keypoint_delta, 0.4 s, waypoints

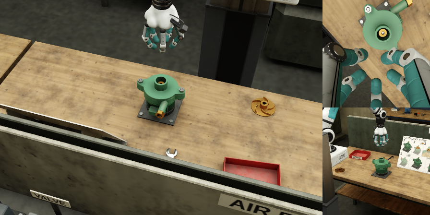R 7 798 951, 0 100 1, -97 0 24, 40, tips 0 -34 146, 24 -8 147, 15 20 147, -15 20 147, -24 -8 147. Base. Camera 1090, 1 76 65, 100 -1 0

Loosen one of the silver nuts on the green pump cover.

R501516500469500478532500519t500508500i498501500m499498500r502498500l502501500
